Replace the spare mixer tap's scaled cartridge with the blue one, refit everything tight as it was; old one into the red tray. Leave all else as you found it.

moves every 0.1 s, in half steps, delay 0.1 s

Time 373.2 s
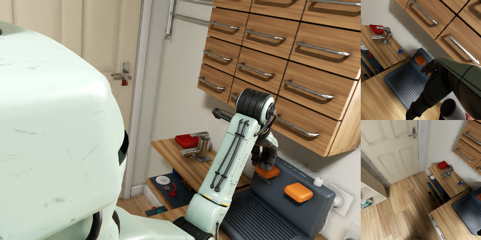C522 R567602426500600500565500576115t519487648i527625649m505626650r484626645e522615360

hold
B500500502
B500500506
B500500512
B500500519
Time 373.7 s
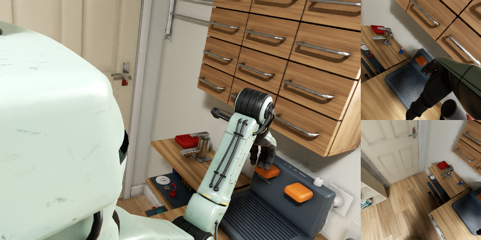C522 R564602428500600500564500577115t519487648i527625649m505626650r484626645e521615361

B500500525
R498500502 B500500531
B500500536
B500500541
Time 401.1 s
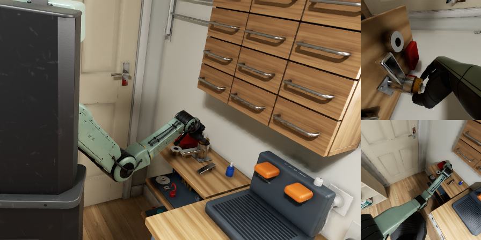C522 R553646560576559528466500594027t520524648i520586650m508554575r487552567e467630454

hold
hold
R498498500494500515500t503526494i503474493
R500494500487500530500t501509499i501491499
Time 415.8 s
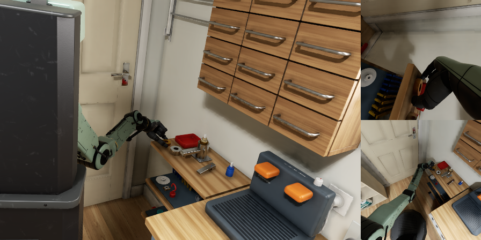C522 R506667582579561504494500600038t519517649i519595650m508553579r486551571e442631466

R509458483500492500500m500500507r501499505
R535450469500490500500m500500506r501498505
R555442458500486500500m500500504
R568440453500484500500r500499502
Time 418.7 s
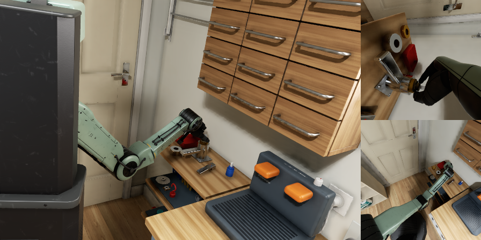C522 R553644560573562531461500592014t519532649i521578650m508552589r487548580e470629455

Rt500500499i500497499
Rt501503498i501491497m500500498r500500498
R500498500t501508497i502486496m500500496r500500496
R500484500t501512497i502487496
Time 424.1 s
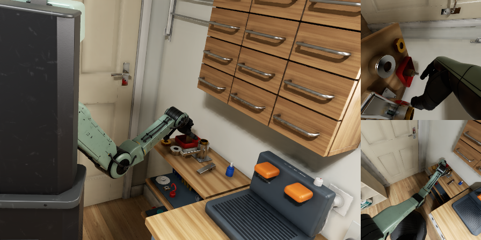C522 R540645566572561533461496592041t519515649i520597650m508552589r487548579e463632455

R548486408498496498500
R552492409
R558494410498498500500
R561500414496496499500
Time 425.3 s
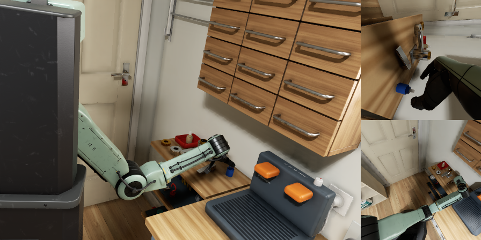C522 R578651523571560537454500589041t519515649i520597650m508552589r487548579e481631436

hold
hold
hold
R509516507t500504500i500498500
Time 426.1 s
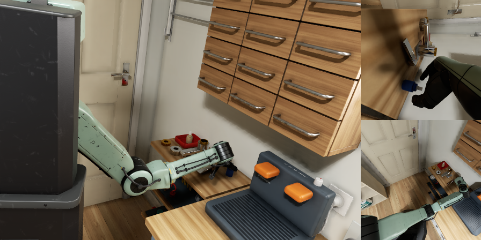C522 R583657525570560538453500588030t519522649i520591650m508552589r487548579e484629438

R505510505t500509500i501489500
R504504503t500509500i501489500
Rt500510500i501488500
Rt500509500i500494500
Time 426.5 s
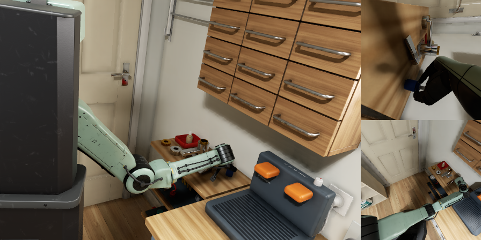C522 R584659526571560538453500588010t519535649i521576651m508552589r487548579e485627439

Rt500499500i500498500
Rt501504498i501493497m500500499r500500499
R500498500t501509496i502487495m500500496r500500497
R498480502498504498500t502515495i503485495r500500496
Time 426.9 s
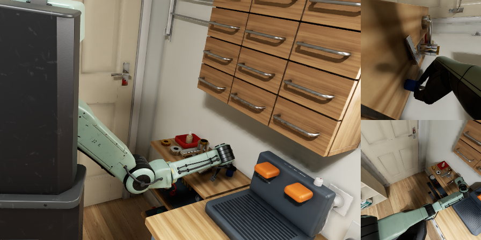C522 R584659526571560538453500588009t519535649i521574650m508552589r487548579e485627439

R495458505498510498500t502513497i502489497m500500496
R481438519501520496500t501508498i501494499m500500496r500500497
R466424537501530494500t501506499i500495499m500500496r500500497
R454430552501534492500t501507498i501493498m500500496r500500497
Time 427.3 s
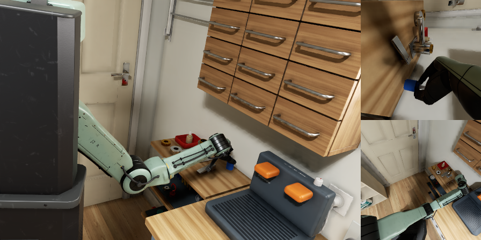C522 R580646530577558527466501594008t519536648i521574650m508553582r487548574e480630442

R447442559501532492500t501509498i501490497m500500496r500501497
R444456563501532492500t501511497i501489496m500500496r500501497
R444466563501530494500t501513497i501488496m500500497r500501497
R444472564501530494500t501514496i502487496m500501497r500501497
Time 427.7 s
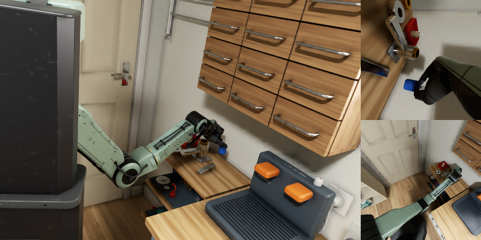C522 R569636542584554508490501599008t519536648i521573650m509553578r487549570e470631451

R442476564501530492500
R442482566499530492500t502514496r500502499
R444490563499528494500i502486496r500502499
R449498557501524494500
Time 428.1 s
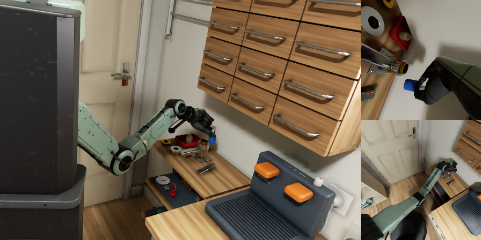C522 R557632555586550488513501599008t520537648i521574650m509554576r487551568e462627463

R462510541501518494500
R478520523501512496500
R493518509
R498508502t501511498i502489497
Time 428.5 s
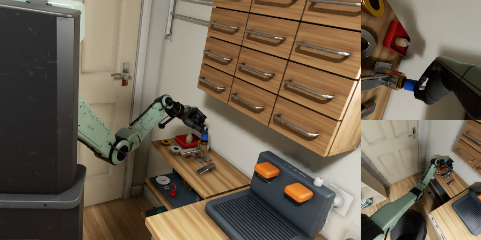C522 R551635561585548480523500597008t520537648i521574650m509554576r487552567e459624469

Rt501506499i501494498
Rt501505499
hold
R502502500m500500501r500500501
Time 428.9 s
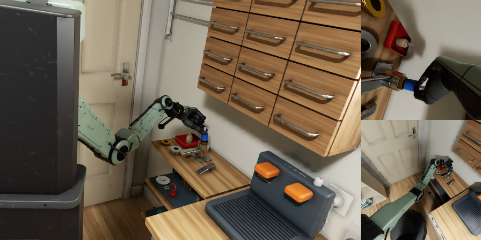C522 R551635561585548480522500597009t520535649i521574650m509554576r487552567e459625469

R504504501i500495499
R502506500
R500506500
R498504500t500507498i501493498
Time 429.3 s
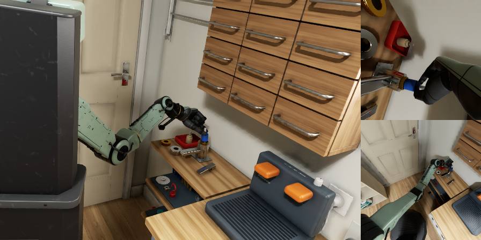C522 R552636561585548480522500597009t520536648i521574650m509554577r487552568e459625469

R498504500502500502500
R502504498503500508500
R507502497504500515500
R508502499504508517500
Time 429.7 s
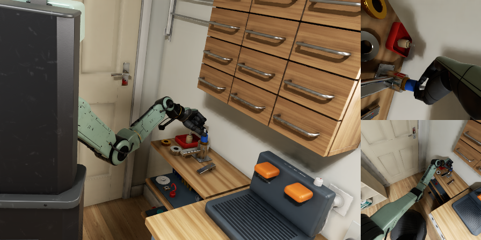C522 R552638561582553481522499597009t520536648i521574650m509554577r487552568e460624468

R510506501504518515500
R508510503503524508500t500508498i501492498
R501514504501524504500t500507499i501493499
R499516504500524502500t500508498i501491498m500500499r500500499
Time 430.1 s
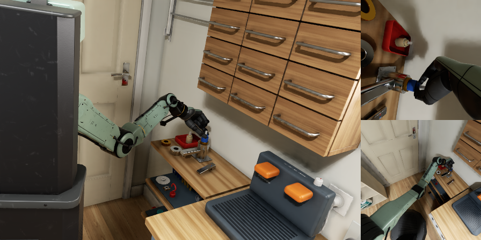C522 R553640561575560471536500593009t519536648i521574650m509554577r487552568e462619473

R499516504500524500500t501510498i502489497
R500510502500516498500t501511497i502488496
R500504502t501513497i502487496
R500500500500502500500t501510497i501490497m500501500
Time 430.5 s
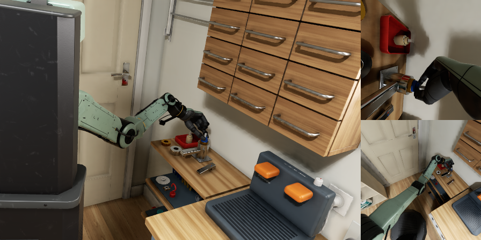C522 R553643561570560461549499587008t519536648i521573650m509554576r487552567e462613479

Rt501506498i501494498
R500500500t501506499i501495499
R500500500500498500500t500503500i500497500
Rt500500501i500499500m500499500
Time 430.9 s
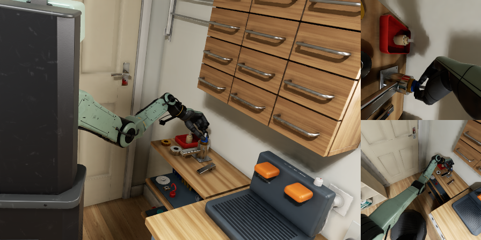C522 R553643561570560461549500587010t519536648i521574650m509554576r487552567e462612479

R500500500500498500500t500499500i500500499
R500502500i500500499
Rt500500499i500501499
R498500500500502500500t500499499i500502500
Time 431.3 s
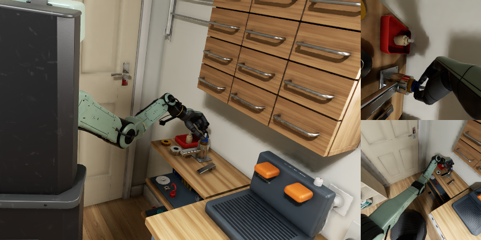C522 R553643561570560462548500588011t519534649i521575650m509553576r487552567e462613479

R498500498500492502500t500495499i499507500m500500502r500499502
R498500498500476502500t500491500i498512500m500497505r500498506
R499500494500468500500t501489500i499512500m500498509r500497508
R499498492500466500500t500493501i499507500m499499509r500498508
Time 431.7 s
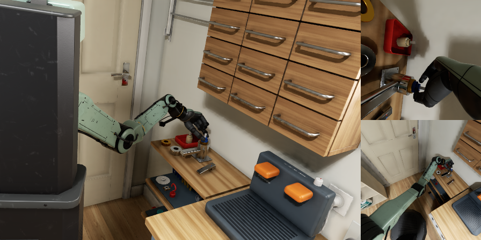C522 R553643561575560472535500594023t519526648i519586650m509551581r487550573e462619473

R497500493500466502500t500498500m499501507r500499506
R499500494500466502500m499501505
R501500494500466502500t500501500r500500502
R501500492502468502500m500501502
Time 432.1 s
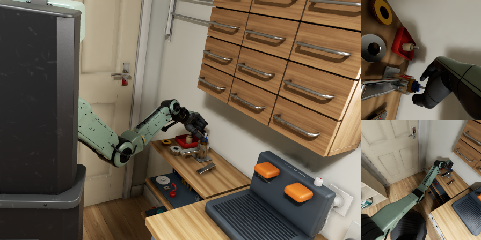C522 R553643561579561489513501599028t519524648i519589650m508552588r487549579e462625466

R501500494502466500500r500500501
R501500494500466500500
R501500492500466502500
R503500494500466502500
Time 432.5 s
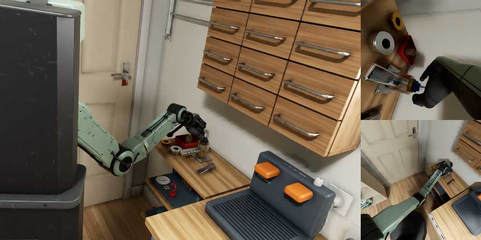C522 R552643560578561513484501599028t519524649i519589650m508552589r487549580e466629458

R503500496502476502500
hold
hold
R500500498500492500500
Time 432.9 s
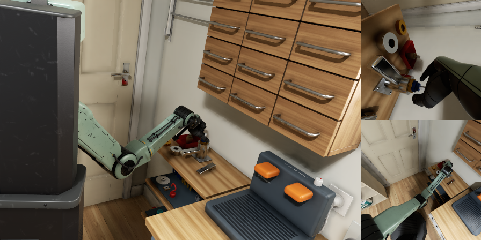C522 R553643560576562521473500596028t519524649i519589650m508552589r487549580e467629456

R501500494500482500500t500504500i500496500
R503500494500478502500t500507500i501493500
R503500496500478502500t500510500i501490500
R503500496500480500500t500511500i501489500
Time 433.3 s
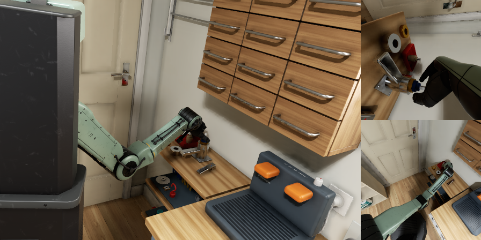C522 R553643559572562532459500591019t519530649i520583650m508552589r487549580e471629455

R500500498500482500500t500510500i501489500
R500500498500488500500t500499500i500499500
Rt501504498i501495498m500500499r500500499
R500500500t501509497i501490497m500500496r500500496
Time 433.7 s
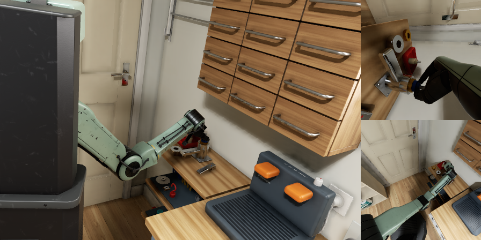C522 R553643559569561539451500587011t519535649i521577650m508553589r487549580e473628454

R500498502498502502500t501514496i502487496
R500496502498514502500t501510497i502490497m500500496r500500496
R499496504500526500500t501506499i501494499m500500496r500500497
R495498505500532498500t500505499i500495499m500500496r500500497
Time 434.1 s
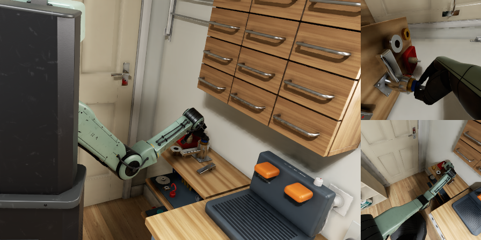C522 R553643560571563533457500590008t520537648i521575649m508553585r487549575e472628455

R497498506500532498500t500507499i501493499m500500496r500500497
R497498506500532498500t500509498i501491498m500500496r500501497
R497498506500532500500t501510497i502490497r500501497
R497498506500532500500t501512497i502489496m500500497r500501497
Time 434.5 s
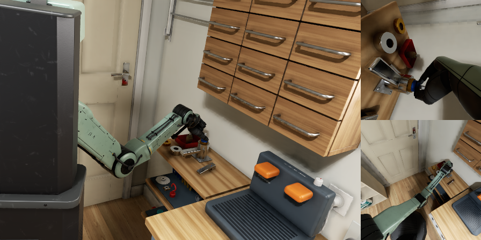C522 R553643560577562513484500599008t520537648i521575650m508553579r487549571e466628459

R499498506500532498500t501513497i502487496m500501497r500501497
R499500506498532498500
R499502506498532500500t501514496m500501498r500502499
R499506504500530500500i502487496
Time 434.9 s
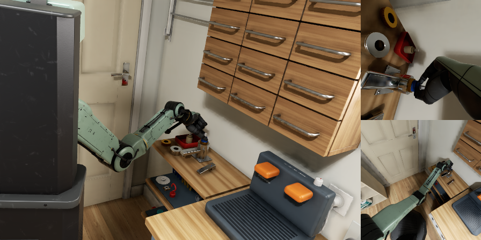C522 R553643560578562496505501600008t519537648i521574650m508554577r487550568e464627463

R499506504500528498500
R499506504498526498500
R499506504498524500500
R499508504500522500500
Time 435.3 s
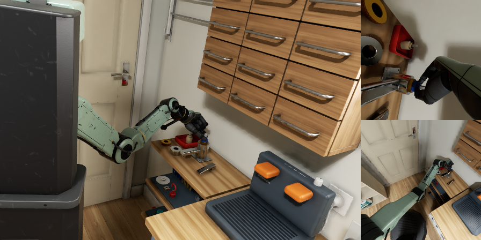C522 R553643561576562480526500597008t518537648i521574650m508554576r487552568e462623469

R499508504498522500500
R500508502498522502500t504514496
R501504504500520500500
R500502502500512500500
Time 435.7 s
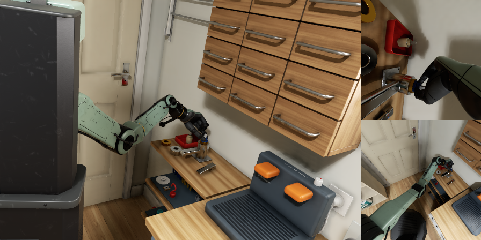C522 R553644561571562467542500591008t519537648i521574649m508554576r487552568e462617475

hold
Rt503512497i501490497r500500499
Rt503514497i501489497
Rt502511497i501491497
R500502500t501504499i501497499r500500501
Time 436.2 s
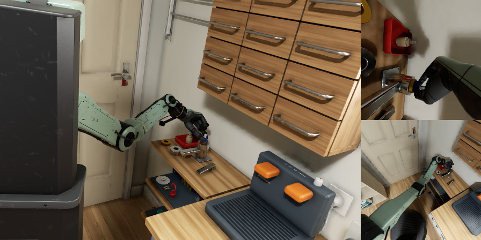C522 R553644561570562465545500589009t519537649i521574649m508554576r487552567e462615477

Rt500499500i501500500r500500501
Ri500501500
Rt500499500
Ri500501500
R500500502t501497499i500503500
R491490505t501493499i499508500m500499503r500499503
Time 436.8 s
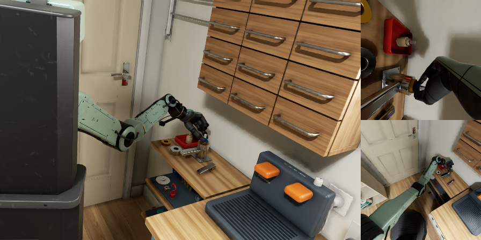C522 R553644561570562465545500589012t519534649i521576649m508554576r487552568e462615477

R480478509t501489500i499514500m500500505r500499506
R465478515500494500500t500488500i499514500m500500507r500499506
R449488519498488498500t500489501i499512501m500500507r500499506
R428504524498482498500t500489500i499510500m500500507r500498505
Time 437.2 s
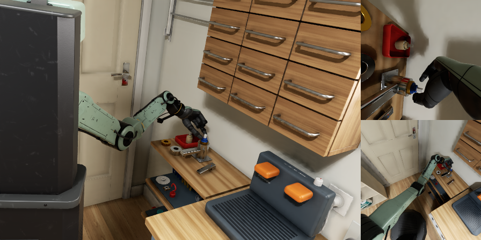C522 R547640564571562467542500591030t519523648i520591649m508554582r487551574e459617477

R415514528500478498500t500489500i500510500m500499506r500498505
R409522529500476498500t500489500i500511500m500499504
R408526531498476498500t500489500i500511500
R408532531498476498500t500490500i500509500m500500501
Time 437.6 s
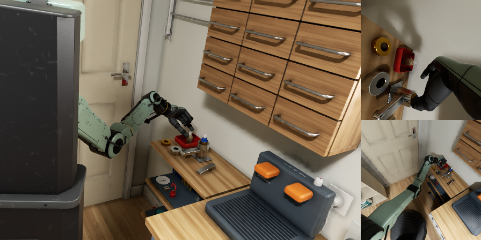C522 R528644570577560480525500597050t519509649i519604650m508553589r487548579e449625473

R411534529500476498500
R415538528500476498500
R419538528498476498500i500501500
R432538524498478498500
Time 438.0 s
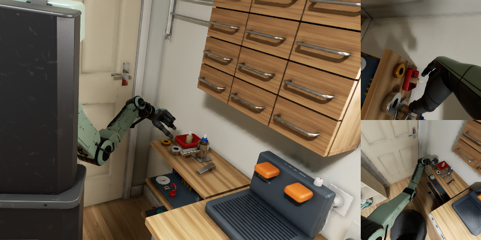C522 R509652577581558494507500600061t519502648i519611650m508553589r487548579e441630468

R451536519500484498500
R478532511500490500500
R499526506500492502500
R504516503
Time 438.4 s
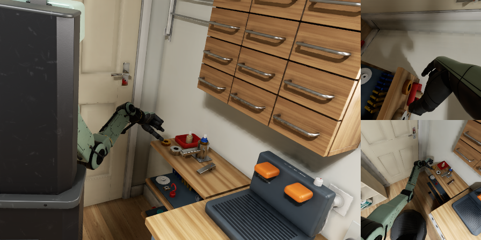C522 R500658581582557502497501600062t519501648i519611650m508553589r487548579e439632466

hold
hold
hold
hold
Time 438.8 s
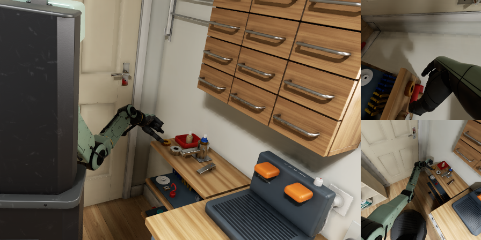C522 R500660582581558504495501600062t519501648i519611650m508553589r487548579e439632466

hold
R502498500
hold
R502498500
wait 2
R510516499502500498500t500503500i500498500
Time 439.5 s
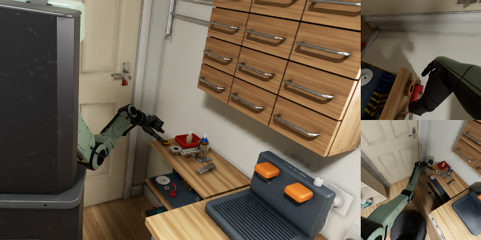C522 R501660582581558504495501600062t519501648i519611650m508553589r487548579e439632466

R520530501t500507500i500494500
R524532502t500510500i500491500
R520524501t500511500i500489500
R512518500t500511500i500489500
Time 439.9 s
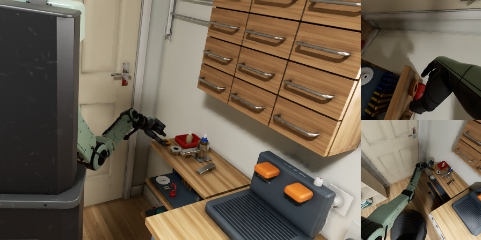C522 R505665582582557504495500600053t519507648i519605650m508553589r487548579e441632466

R508512499500500498500t500511500i500489500
Rt500511500i500489500
R502502500t500509500i500489500
Rt500508500i500495500
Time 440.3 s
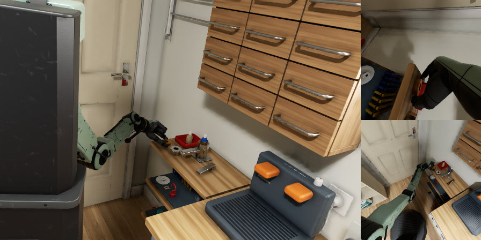C522 R507668582582557504495500600033t519520648i519592650m508553589r487548579e442632466

Rt501502500i501495500
Rt502515497i503483496m500500497r500500497
R500498500t503527493i505471492m500500496r500500496
R500484498t503532491i505468490
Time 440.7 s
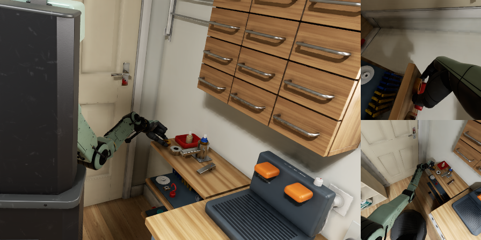C522 R507668582582557504495500600028t520523649i520588650m508553589r487548579e442632466

R507468497t502534491i504466490m500500496r500500497
R522448489m500500496r500500497
R539434482t503533491m500500496r500500497
R552430473t503531491i505469490m500500496r500501497
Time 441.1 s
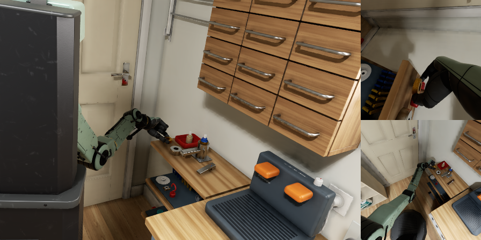C522 R510659580582557504495500600026t519524649i519586650m508553583r487549574e444632465

R563428469t502528493i504472492m500500496r500501497
R570432466t502525494i504475493r500501497
R572436466t502523495i504476494m500500497r500501497
R574442464t501522495i503478494m500501497
